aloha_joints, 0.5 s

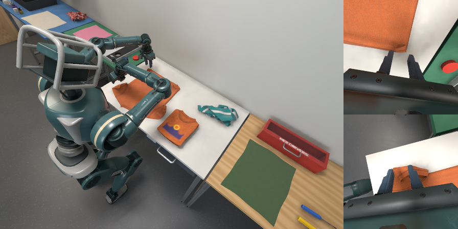R joints 101 3 -95 98 -83 54 5, 356 179 877, 1 50 -86, 100 -1 0, 34. L joints 100 15 -105 47 -78 82 -150, 645 156 866, 12 0 -99, 1 100 0, 34. Torso joints 250. Base. Camera -128 -610 1690, 51 33 -80, 63 -77 9
[1.752, 0.259, -1.825, 0.812, -1.366, 1.439, -2.618, 0.31, 1.762, 0.050, -1.653, 1.706, -1.441, 0.950, 0.095, 0.31, 0.250, 0.000, 0.000, 0.000]

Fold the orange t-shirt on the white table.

[1.735, 0.277, -1.831, 0.849, -1.377, 1.413, -2.598, 0.31, 1.737, 0.067, -1.683, 1.735, -1.479, 0.921, 0.109, 0.31, 0.250, 0.000, 0.000, 0.000]
